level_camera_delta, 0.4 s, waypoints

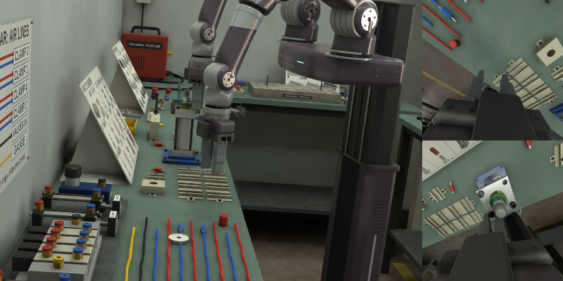R -11 359 2019, 0 100 0, 21 0 98, 12. L 41 433 1595, 0 100 0, -58 0 82, 39. Base. Camera 543, 2 22 97, 100 -9 0

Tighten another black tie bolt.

R494499494500608500488 L500500500 B500500500
